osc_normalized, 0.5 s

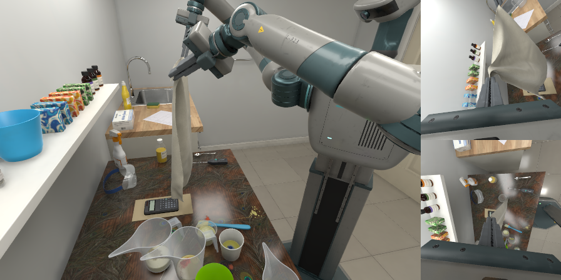R 107 -681 1394, 31 -12 -94, -57 77 -29, 2. L 386 -483 1384, -1 -88 -48, -58 40 -71, 3. Camera 862 -38 1508, -73 -50 -46, -56 83 0

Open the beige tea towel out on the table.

[0.088, 0.077, -0.042, 0.070, 0.065, -0.153, 0.92, 0.220, -0.119, -0.043, -0.147, -0.006, 0.004, 1.00]
